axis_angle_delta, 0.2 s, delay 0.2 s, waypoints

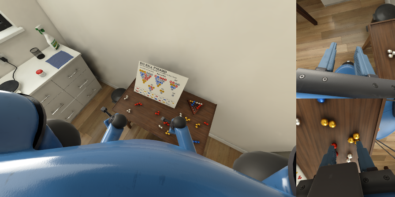R 302 -134 72, 6 3 -100, -98 18 -6, 47. L 268 304 191, 19 57 -80, 77 -59 -25, 40. Base. Head 9 62. Camera 94 10 903, 47 7 -88, 15 -99 0

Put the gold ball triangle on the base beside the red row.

right position: -1.6 1.3 -2.3; rotation: -0.41 0.76 0.51 4.8
left position: 0.0 0.0 0.0
base: 0.0 0.0 0.1
